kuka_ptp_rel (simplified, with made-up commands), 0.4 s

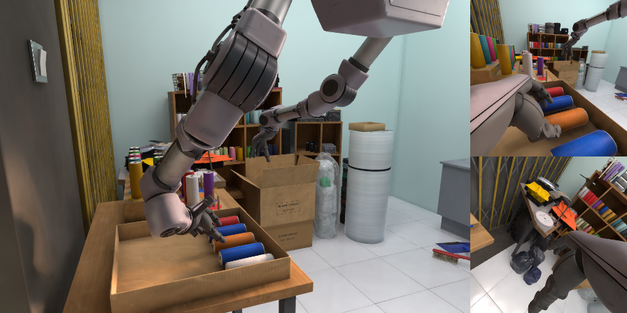R joints 27 -14 48 -22 -40 15, 624 -129 129, 0 0 -100, 100 0 0, 96, tips 15 -12 123, 26 105 124, 5 106 125, -16 106 122, -40 102 103. L joints -28 37 73 128 -54 -76, 196 336 66, -2 -67 -74, -94 26 -21, 44, tips 15 -17 124, 23 -76 125, 5 -77 126, -11 -40 66, -27 -38 59. Torso joints 678. Base. Camera -457 696 420, 82 -53 -20, -54 -84 -2

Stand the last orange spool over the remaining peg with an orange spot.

R: PTP_REL {A1 -0.06, A2 -0.05, A3 0.01, A4 -0.05, A5 0.02, A6 0.04}
L: PTP_REL {A1 6.32, A2 -3.73, A3 -10.46, A4 -2.55, A5 -4.42, A6 -3.82}
L: GRIP(44.1)
